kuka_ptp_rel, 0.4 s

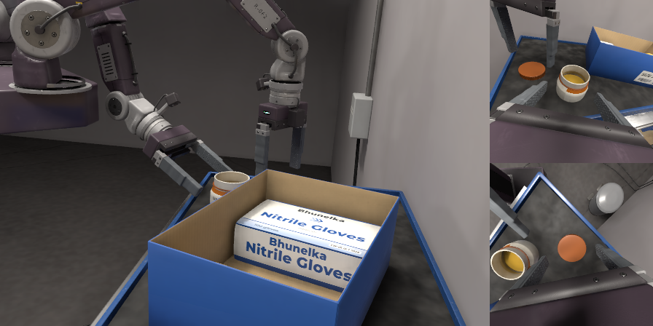R joints 26 55 77 0 47 -128, 474 -393 1023, 0 0 -100, 98 20 0, 110. L joints -65 68 96 0 -46 0, 319 -362 1011, 37 -79 -49, -90 -43 0, 110. Torso joints 830. Camera -168 -1120 1338, 57 76 -30, 81 -59 5

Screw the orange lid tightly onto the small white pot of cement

R: PTP_REL {A1 -0.29, A2 4.18, A3 -0.37, A4 0.19, A5 -4.09, A6 -0.35}
R: GRIP(95.8)
L: PTP_REL {A1 -0.03, A2 -0.02, A3 0.05, A4 0.04, A5 -0.04, A6 -0.02}
